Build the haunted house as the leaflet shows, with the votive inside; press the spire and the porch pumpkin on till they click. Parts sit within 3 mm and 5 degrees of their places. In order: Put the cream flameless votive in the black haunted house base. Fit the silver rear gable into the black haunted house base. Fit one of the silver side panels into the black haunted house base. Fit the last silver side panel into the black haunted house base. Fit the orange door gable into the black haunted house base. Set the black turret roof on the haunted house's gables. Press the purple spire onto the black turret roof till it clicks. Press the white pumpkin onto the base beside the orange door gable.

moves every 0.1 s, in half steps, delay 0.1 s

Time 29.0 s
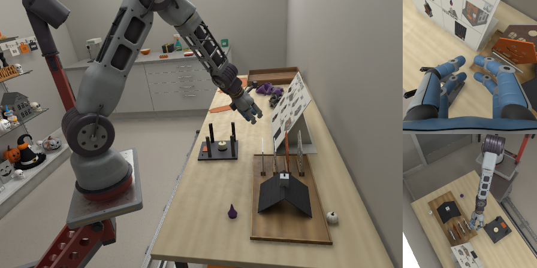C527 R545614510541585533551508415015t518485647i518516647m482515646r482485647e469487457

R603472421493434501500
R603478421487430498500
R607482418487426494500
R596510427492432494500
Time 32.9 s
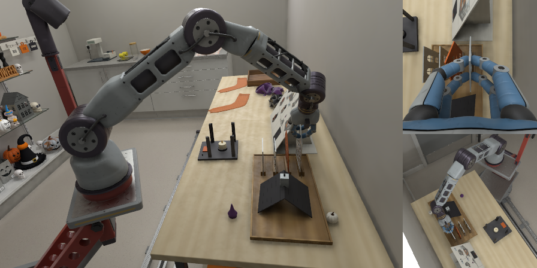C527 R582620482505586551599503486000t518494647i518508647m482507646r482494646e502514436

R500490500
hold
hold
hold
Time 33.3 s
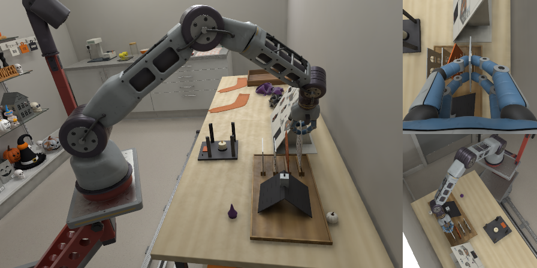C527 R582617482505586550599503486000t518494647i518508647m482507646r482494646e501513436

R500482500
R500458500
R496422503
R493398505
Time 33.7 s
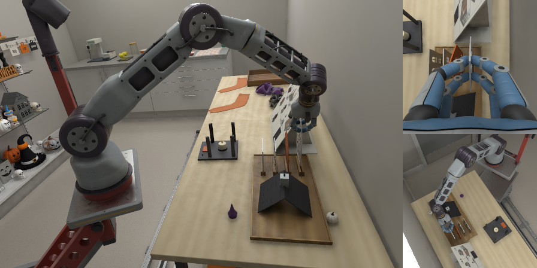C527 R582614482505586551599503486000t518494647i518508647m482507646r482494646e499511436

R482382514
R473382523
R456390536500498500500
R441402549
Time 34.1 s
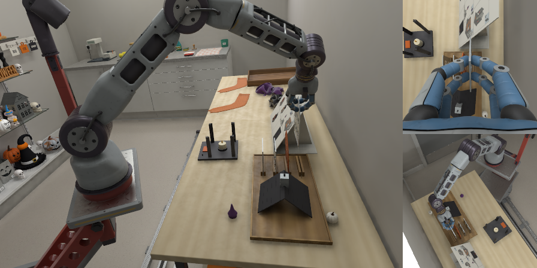C527 R579591485505586551599502486000t518494647i518508647m482507646r482494646e491499436

R425426562
R414452572499498502500
R406480579499496502500
R403500580
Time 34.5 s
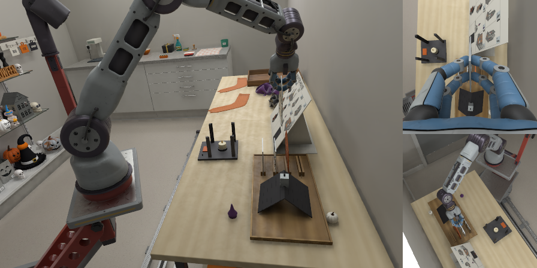C527 R564575497504586550599502487000t518494646i518508647m482507646r482494646e477487440

R403514580
R403520580500498500500
R403524580
R406526579502496501500
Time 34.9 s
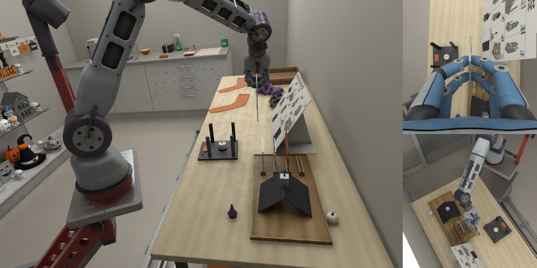C527 R544577513504587550599502488000t518494646i518508647m482507646r482494646e465480446

R414536572
R425548562
R445562544500498500500
R464566527
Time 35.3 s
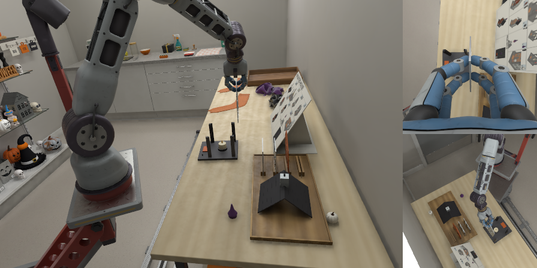C527 R526585528503586550599503490000t518494646i518508647m482507646r482494646e459479452

R485554513
R494534504
R500516500
R500504500
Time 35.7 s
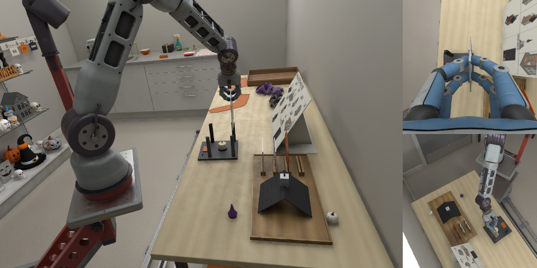C527 R521596532502586550600503491000t518494646i518508647m482507646r482494646e461482457

hold
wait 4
R500502500
R498504499
R499508497501502498500
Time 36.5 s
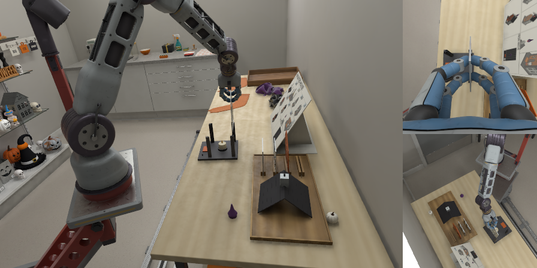C527 R521597532502586550600502491000t518494646i518508647m482507646r482494646e461482457

R499512497
R499516497
R500520500
R500530500
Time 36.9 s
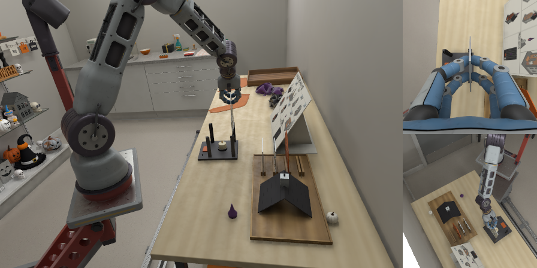C527 R521599532504586551599502490000t518494646i518508647m482507646r482494646e462482458

R500544500
R498562499
R500576500
R500582500
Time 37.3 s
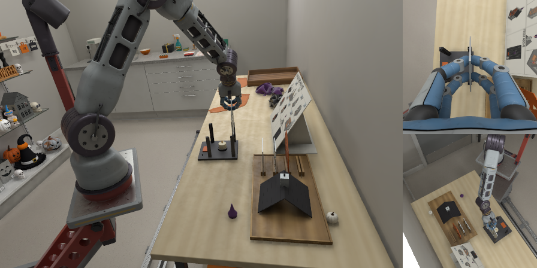C527 R521608532504586551599502490000t518494646i518508647m482507646r482494646e466486461

R500578500503500499500
R500564500
R501548498
R500528500
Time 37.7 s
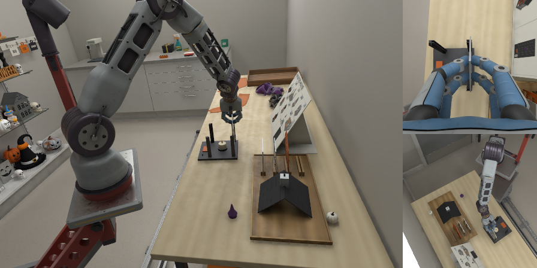C527 R521624532504586552600502490000t518494646i518508647m482507646r482494646e473494466

R500514500
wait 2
Rt500510495i500484492m500486493r500513494
Rt500503499i500494498m500495498r500505498
Rt500499500i500501500m500501500r500499500
hold
Rt500499500i500501500m500501500
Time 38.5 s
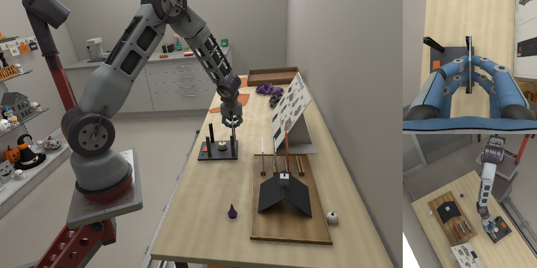C527 R521628532504586552600502490000t518493647i518509647m482509647r482492646e475497467

Rr500499500
Rt500497500i500503500m500503500r500497500
Rt500492499i500507499m500507499r500493499
Rt500492499i500507499m500507500r500492500
Ri500504500m500505500r500495500
Rt500498500
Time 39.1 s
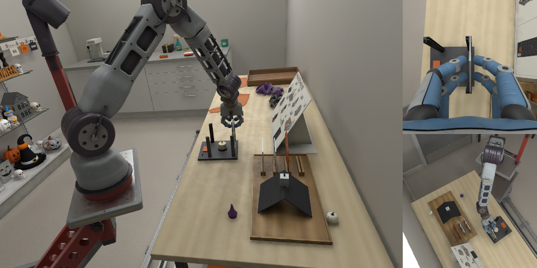C527 R521628532504586552600502490012t518486646i518515646m482514646r482487646e475497467

hold
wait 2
R500484500
R503466495
R520458472498502499500
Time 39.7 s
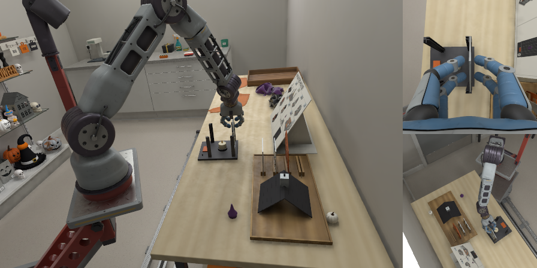C527 R521627532504586552599502490016t518484646i518516647m482516646r482485646e475496467

R541468442497506496500
R560486418498508495500
R567506408498508495500
R572516402498508495500
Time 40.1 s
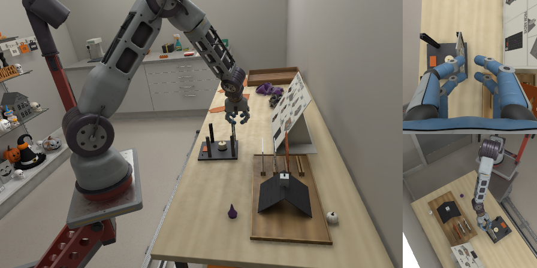C527 R528620522507586551599499487016t518484646i518516647m482516646r482485646e475492459

R572518404498508495500
R566520410498508495500
R558524422497506496500
R536526449497504496500
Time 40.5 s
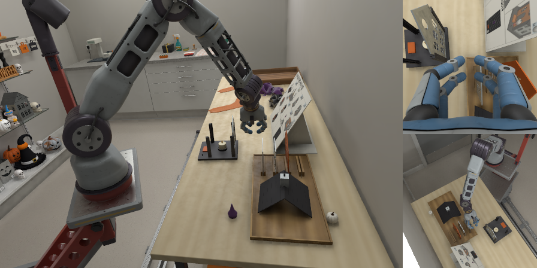C527 R543624502513586549598496481016t518484646i518516647m482516646r482485646e483495449

R516526477
R503516495
hold
hold
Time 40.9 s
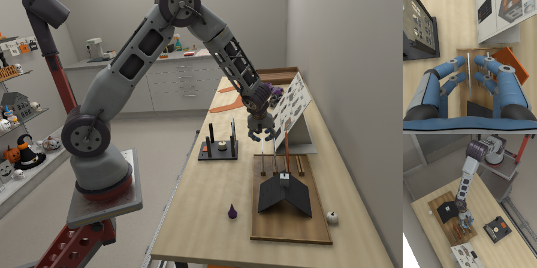C527 R548629495515586548598494480016t518484646i518516647m482516646r482485646e487498446

hold
hold
R500506500
R500514500501502498500
R500528500
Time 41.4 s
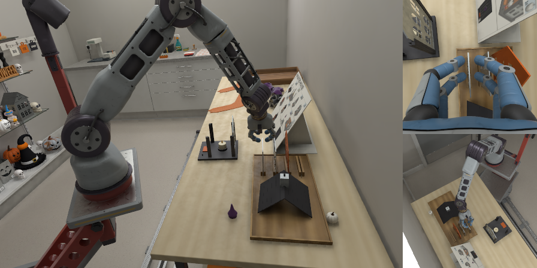C527 R548630495515586548598494480016t518484646i518516647m482516646r482485646e487498446

R498540499
R498546499
R500546500
R500536500
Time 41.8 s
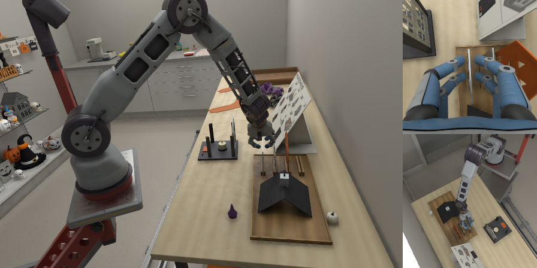C527 R548638495516586548598493479016t518484646i518516647m482516646r482485646e491503448

R500524500
R500510500499500497500
hold
hold
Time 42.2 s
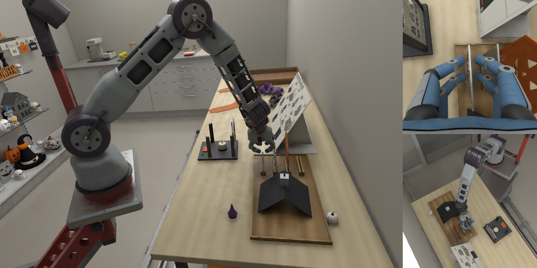C527 R548642495517586548597492479016t518484646i518516647m482516646r482485646e493506449

hold
Rt500501500i500498499m500499500r500501500
Rt500504500i500494499m500495500r500504500
Ri500495500
Rt500504500i500496500m500495500r500504500
Rt500504500i500496500m500495500r500504500
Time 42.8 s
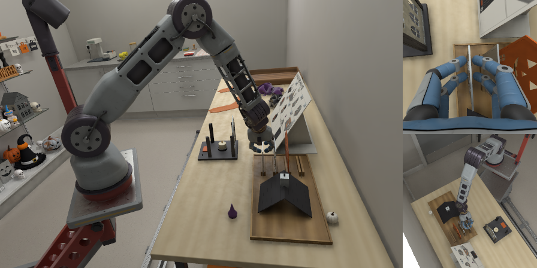C527 R548642495517586548597492479008t518487646i518512646m482512646r482488646e493506449

Rt500504500i500495500m500495500r500504500
Rt500504500m500495500r500504500
Rt500504500i500495500m500495500r500504500
Rt500501500i500497499m500497499r500503499
Rt500506497i500489495m500490495r500510495
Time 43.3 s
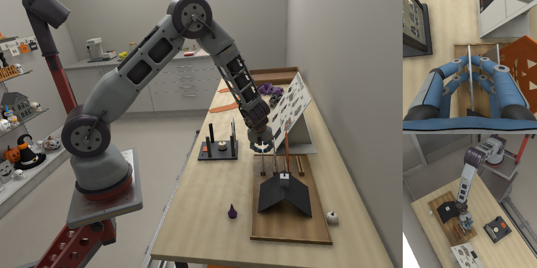C527 R548642495517586548597492479001t518492647i518508647m482508647r482491647e493506449

R500498500t500511494i500483490m500483490r500517491
R500490500t500513493i500481490m500481490r500519490
R500478500
R500460500
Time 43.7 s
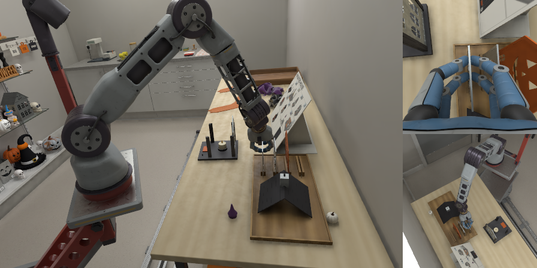C527 R548641495517586548597492479000t518493646i518506646m482506646r482492646e493506449

R498448499
R498454499
R500470500
hold
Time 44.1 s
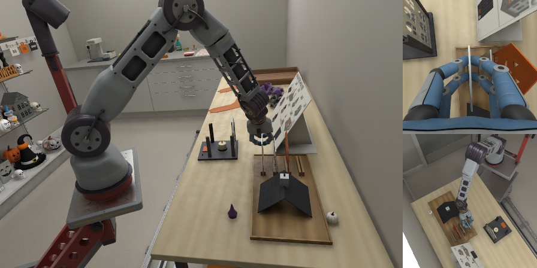C527 R548632495517586548597492479000t518493646i518506646m482506646r482493646e488500447

hold
hold
R500498500
hold
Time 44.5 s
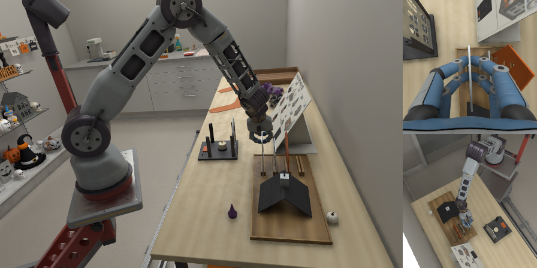C527 R548631495517586548597492479000t518493646i518506646m482506646r482493646e487499447

hold
R497482501500502500500
R494462504500508500500
R478440514500524500500
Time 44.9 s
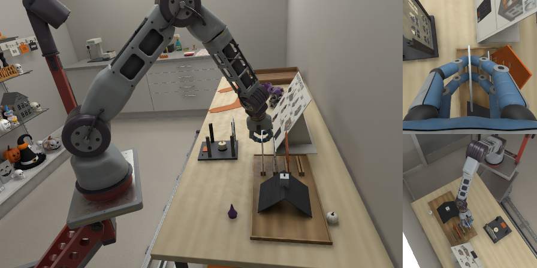C527 R548628495518586548597492478000t518493646i518506646m482506646r482493646e487498447

R461432525501540503500
R445436535501552503500
R442454536501560503500
R440468537499562502500
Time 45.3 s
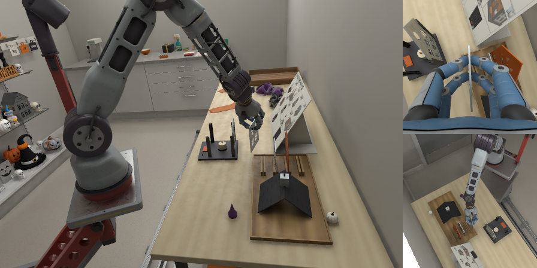C527 R540616500530586541586494450000t518493646i518506646m482506646r482493646e473487449

R438474536498562504500
R437476538499562502500
R439478539499562497500
R440478540499562497500
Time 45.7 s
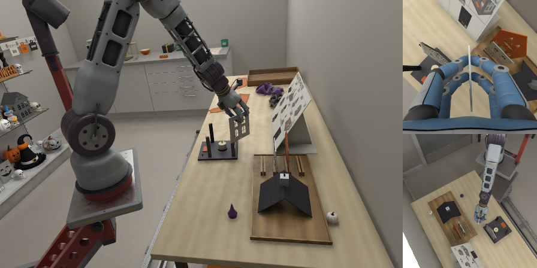C527 R527610507544587524556495417000t518493646i518506646m482506646r482493646e458480456

R440478540501562498500
R440480537504562502500
R442486536504560502500
R448504535502556501500
